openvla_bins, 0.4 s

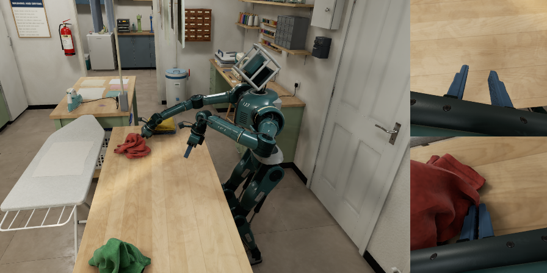R -452 34 1864, -67 72 19, -23 -45 86, 4. L -87 82 1371, -39 82 41, 12 -39 91, 35. Base. Camera 1790, 2 -89 -46

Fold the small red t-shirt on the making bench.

128 128 128 128 128 128 0 128 128 128 128 128 128 81 128 128 128
